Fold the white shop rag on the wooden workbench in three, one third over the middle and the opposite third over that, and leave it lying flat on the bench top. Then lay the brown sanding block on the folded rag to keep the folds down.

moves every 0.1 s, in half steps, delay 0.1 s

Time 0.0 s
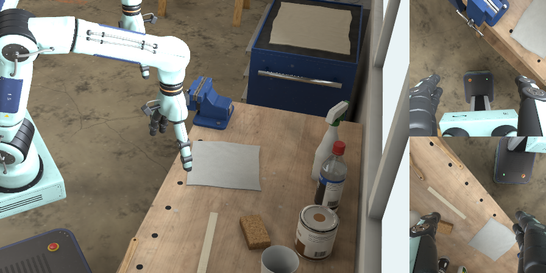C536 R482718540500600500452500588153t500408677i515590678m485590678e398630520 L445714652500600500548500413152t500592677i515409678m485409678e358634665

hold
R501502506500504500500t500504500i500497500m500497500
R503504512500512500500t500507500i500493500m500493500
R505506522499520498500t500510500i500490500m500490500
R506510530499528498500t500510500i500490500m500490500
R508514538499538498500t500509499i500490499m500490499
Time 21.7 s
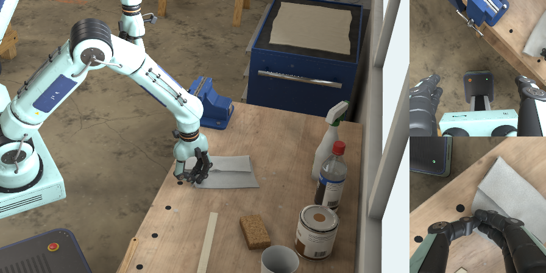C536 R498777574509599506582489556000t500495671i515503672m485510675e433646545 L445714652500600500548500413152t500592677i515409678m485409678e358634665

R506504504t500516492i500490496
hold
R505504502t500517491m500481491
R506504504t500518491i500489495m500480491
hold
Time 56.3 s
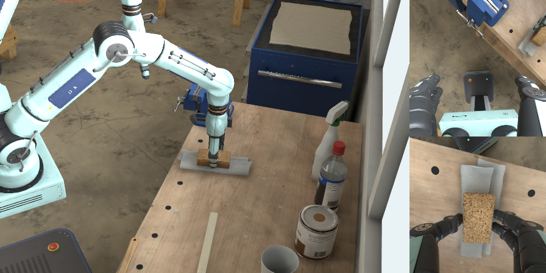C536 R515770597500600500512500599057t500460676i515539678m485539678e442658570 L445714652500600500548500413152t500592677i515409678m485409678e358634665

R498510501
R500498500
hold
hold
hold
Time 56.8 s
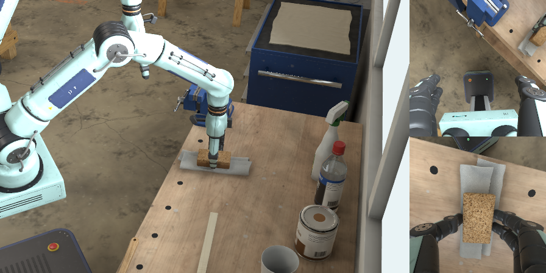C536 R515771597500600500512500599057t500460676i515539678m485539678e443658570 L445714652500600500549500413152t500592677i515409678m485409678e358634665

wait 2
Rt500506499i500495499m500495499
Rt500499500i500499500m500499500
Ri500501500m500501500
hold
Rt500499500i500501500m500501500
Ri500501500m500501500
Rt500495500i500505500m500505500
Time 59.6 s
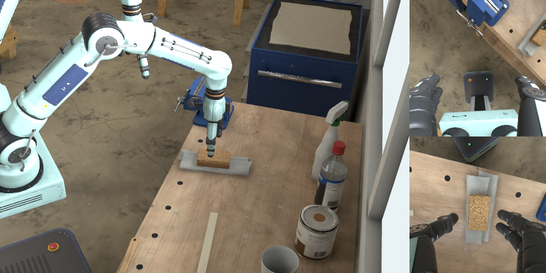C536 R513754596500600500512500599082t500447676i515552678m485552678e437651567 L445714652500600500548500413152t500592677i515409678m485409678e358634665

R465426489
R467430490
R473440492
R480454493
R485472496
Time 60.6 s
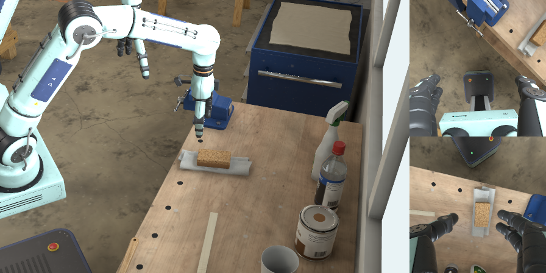C536 R503734593500600500512500599083t500447676i515552678m485552678e425639559 L445714652500600500548500413152t500592677i515409678m485409678e358634665

hold
hold
hold
hold
hold
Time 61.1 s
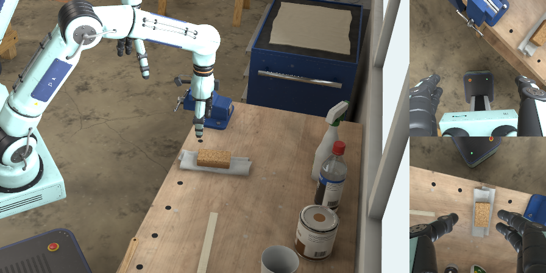C536 R503734593500600500512500599083t500447676i515552678m485552678e425639559 L445714652500600500548500413152t500592677i515409678m485409678e358634665

hold
hold
hold
hold
hold
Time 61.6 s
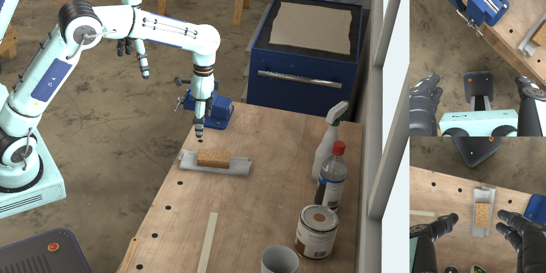C536 R503734593500600500512500599083t500447676i515552678m485552678e425639559 L445714652500600500548500413152t500592677i515409678m485409678e358634665

done
